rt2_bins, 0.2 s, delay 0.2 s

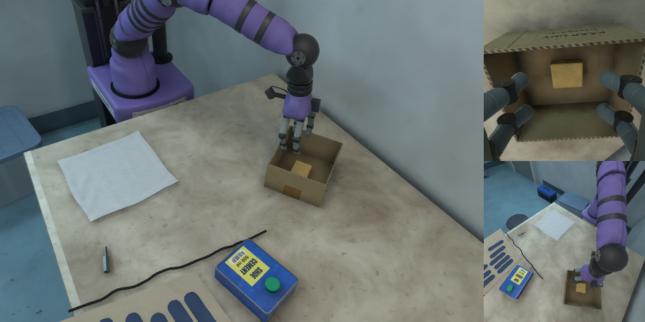R 634 220 125, 12 7 -99, -48 88 0, 67, tips 18 -41 147, 18 41 146, -18 42 146, -18 -41 147. Camera 1158 -376 801, -55 44 -71, 56 83 8

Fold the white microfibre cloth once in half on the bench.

0 107 105 127 127 130 119 151 128 133 128 128 124 128 128 124 128 128 132 128
